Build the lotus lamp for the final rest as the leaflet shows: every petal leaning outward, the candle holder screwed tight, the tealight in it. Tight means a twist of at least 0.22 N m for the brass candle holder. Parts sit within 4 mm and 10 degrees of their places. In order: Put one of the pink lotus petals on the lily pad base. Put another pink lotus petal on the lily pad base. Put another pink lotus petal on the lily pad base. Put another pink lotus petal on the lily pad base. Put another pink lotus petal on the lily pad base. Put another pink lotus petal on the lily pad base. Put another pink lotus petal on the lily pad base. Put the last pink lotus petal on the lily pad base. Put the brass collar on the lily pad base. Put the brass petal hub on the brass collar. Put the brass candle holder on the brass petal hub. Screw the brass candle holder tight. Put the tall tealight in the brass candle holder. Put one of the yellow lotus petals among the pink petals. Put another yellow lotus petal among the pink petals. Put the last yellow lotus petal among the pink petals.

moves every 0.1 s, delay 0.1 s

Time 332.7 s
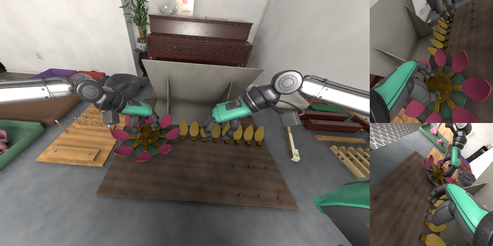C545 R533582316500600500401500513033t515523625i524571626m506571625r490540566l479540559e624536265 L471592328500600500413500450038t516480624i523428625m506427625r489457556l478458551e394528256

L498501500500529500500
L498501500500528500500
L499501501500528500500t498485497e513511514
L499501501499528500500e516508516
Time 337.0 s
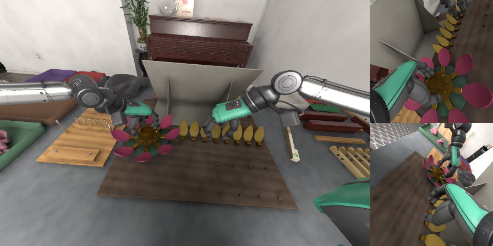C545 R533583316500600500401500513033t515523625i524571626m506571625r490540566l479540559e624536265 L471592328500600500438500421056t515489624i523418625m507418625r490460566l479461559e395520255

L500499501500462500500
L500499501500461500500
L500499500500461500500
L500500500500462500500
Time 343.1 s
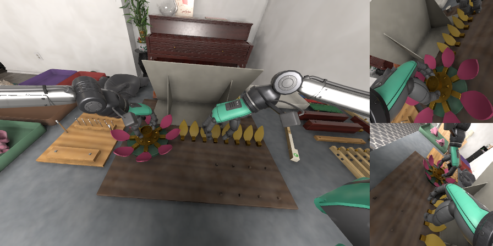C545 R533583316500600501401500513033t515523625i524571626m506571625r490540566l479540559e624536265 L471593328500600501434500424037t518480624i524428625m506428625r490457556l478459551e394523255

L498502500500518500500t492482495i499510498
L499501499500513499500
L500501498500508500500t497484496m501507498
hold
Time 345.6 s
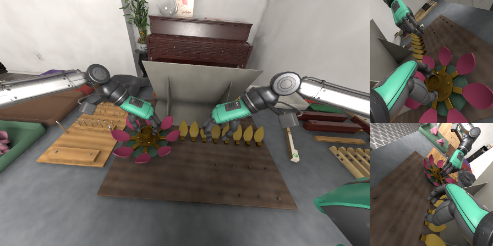C545 R533583316500600500401500513033t515523625i524571626m506571625r490540566l479540559e624536265 L470593328500600501400500501040t511480624i523423626m507426626r490457556l478459551e400538263

Lt501506500i500495499m500494499r500501501l500501501
Lt502508500i500492499m500491499r500500503l501502503
Lt503506501i501495500r500501504l501502505
Lt503504500i501500500m500497500r500501503l500500504
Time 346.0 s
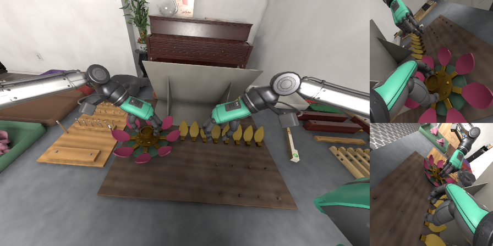C545 R533583316500600500401500513033t515523625i524571626m506571625r490540566l479540559e624536265 L470594328500600501400500501054t512486624i523416625m507418625r490457558l478460553e400538263

Lr500503504l500500502
L500498498i500502500m500501500r500502504l500500502
L500497497t501500500r500502503
L500498498500496500500r500500502l500500502
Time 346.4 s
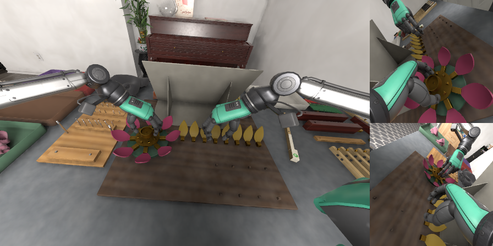C545 R533583316500600500401500513033t515523625i524571626m506571625r490540566l479540559e624536265 L470593328500600501400500501056t515489624i524418625m507417625r490460564l478461557e400537263

L501499499500492500500r500500502
L501500500500487500500l501500502e493493494
L500500500500484500500r500499501e492490492
L500500500500482500500e492491491
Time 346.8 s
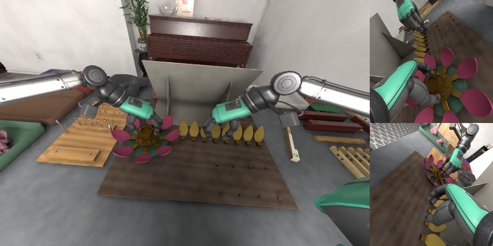C545 R533583316500600500401500513033t515523625i524571626m506571625r490540566l479540559e624536265 L471593327500600500401500483056t515488624i524418625m507417625r490460566l479461559e397534260

L500498499500482499500e493490491
L500499499500485499500
L500499500500490500500
L500500500500495500500
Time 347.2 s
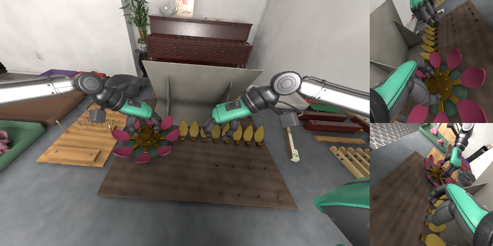C545 R533583316500600500401500513033t515523625i524571626m506571625r490540566l479540559e624536265 L471593327500600500408500462056t515488624i524418625m507417625r490460566l479461559e395531257

hold
hold
Lt500497500i500503500m500503500
Lt500491500i500508500m500508500
Lt500488500i500512500m500512500
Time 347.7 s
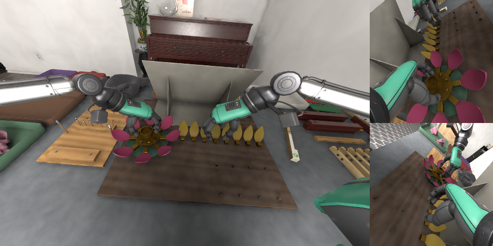C545 R533583316500600500401500513033t515523625i524571626m506571625r490540566l479540559e624536265 L471593327501600500408501460049t515485624i524421625m507421625r490460566l479461559e394531257

Lt500489500i500512500m500512500
Lt500497500i500501500m500502500
Lt501488498i499505499m499505498r500500499l500500499
Lt502474493i498511497m499511496r500500497l500500497
Lt503465487i498518495m499517493
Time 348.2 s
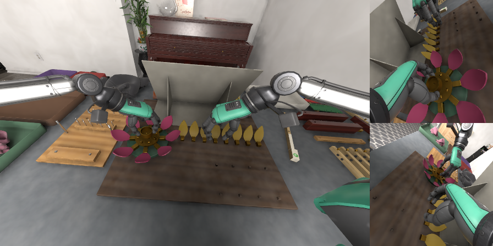C545 R533583316500600500401500513033t515523625i524571626m506571625r490540566l479540559e624536265 L471593327501600500408501461040t515480625i524426626m506426626r490460566l479461559e394531257

Lt503466488r500500497l501500497
Lt503465488i498520495m500519494r500500497l501499498
Lm500519494l501499498
Lr500500497l500500498
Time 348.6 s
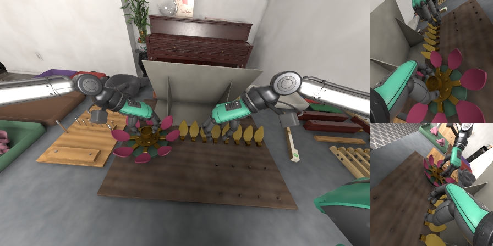C545 R533583316500600500401500513033t515523625i524571626m506571625r490540566l479540559e624536265 L471593327501600500408501460037t515479624i524427625m506427625r490460561l479460555e394531257

hold
Lt503464487r500499497l500500498
L500502500
L500503500
L500503499500502501500r500499498l500499499
L500503499500504501500
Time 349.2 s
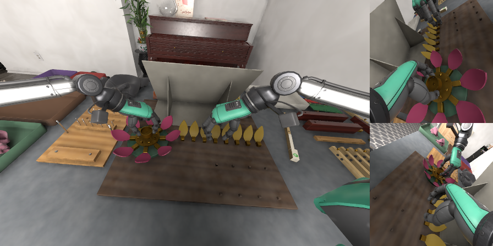C545 R533583316500600501401500513033t515523625i524571626m506571625r490540566l479540559e624536265 L471593328500600501408501461037t516479624i524427625m506427625r490459557l479459552e394531257

L500503499500506500500
L499502499500509500500t502464487r499499499l500499499
L500502499499510500500
L500503499499510500500
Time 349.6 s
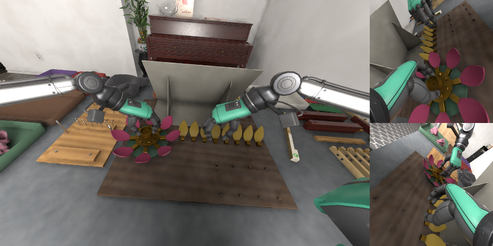C545 R533583316500600500401500513033t515523625i524571626m506571625r490540566l479540559e624536265 L471593328501600501404501471037t519479624i523427625m506428625r490458556l478458551e395533258

L500503498500510500500t498464487r500499500
L500503498500510501500
L500503498499511501500
L500503498499511500500t495465487
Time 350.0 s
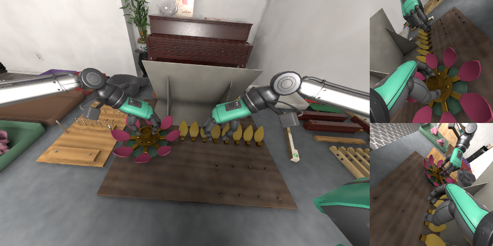C545 R533583316500600500401500513033t515523625i524571626m506571625r490540566l479540559e624536265 L471593328500600501401500484036t521478624i523427625m505428625r490457556l478458551e397536260

L500503498499509500500
L500503498500507501500t493465487m501516494
hold
Lt492465487
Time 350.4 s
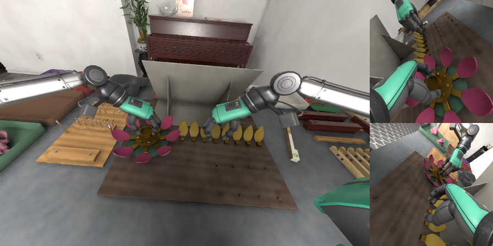C545 R533583316500600500401500513033t515523625i524571626m506571625r490540566l479540559e624536265 L471593328500600501400500492036t521479624i523427625m505428625r490457556l478458551e398537261

L500503498499502500500
Lt491465487
Lt494473492i499515497m501513496
L500502498t497491498i500505499m500505499
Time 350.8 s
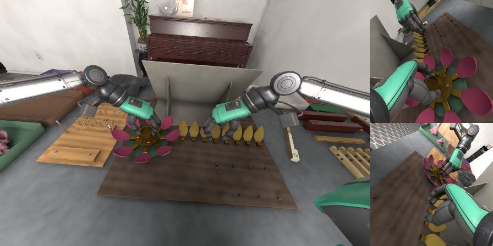C545 R533583316500600500401500513033t515523625i524571626m506571625r490540566l479540559e624536265 L471593328500600501400500492037t520479624i523426625m505428625r490457556l478458551e398537261

L500501498t500501500i500499500m500499500
Lt500501500i500499500
Lt500502500i500498500m500499500
L500500499t500502500i500498500m500499500
Lt499506500i500495500m500495500r500501501l500501501
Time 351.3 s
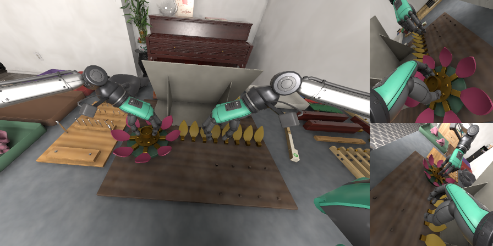C545 R533583316500600500401500513033t515523625i524571626m506571625r490540566l479540559e624536265 L471593327500600500400500494042t520481624i524424625m505425625r490457556l478458551e398537261

L500499500t497509500i500491500m501489500r500500503l500500503
Lt496507500i500494500m501491500r500501504l500501504
Lm501496500r500503504l501502506
Lt498501500m500501500r500502505
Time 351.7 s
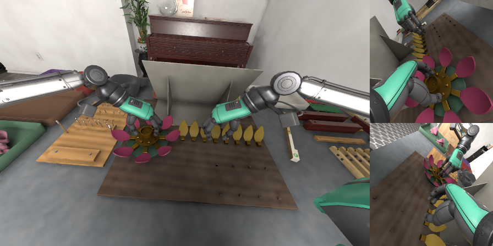C545 R533583316500600500401500513033t515523625i524571626m506571625r490540566l479540559e624536265 L471593327500600500400500494058t518489624i524416626m506416626r490458559l478458554e398537261

L500495500r500500504l500500502e500494500
L500485501t499500500m500501500r500499503l500500502
L498477501500499500500r500500502
L494472500501496499500r500500502l501501502
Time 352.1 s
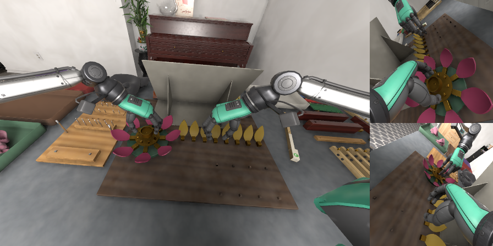C545 R533583316500600500401500513033t515523625i524571626m506571625r490540566l479540559e624536265 L471588327500600500400500494058t516490624i524416625m506417626r490459564l478460558e398533261

L488476497501492497500
L480484494501488495500r500500501
L476492492501486494500e477498471
L476496492502485494500
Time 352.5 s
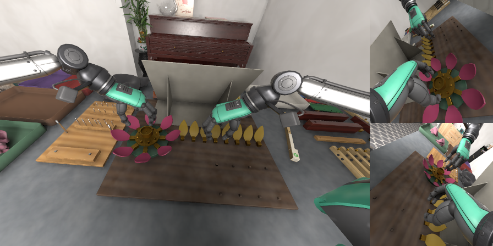C545 R533583316500600500401500513033t515523625i524571626m506571625r490540566l479540559e624536265 L466580326504600502402504483058t516490624i524416625m506417626r490459566l479461560e393532255

L477497491502484494500
L477496491502484494500
L476495492502485495500
L474496491502485495500
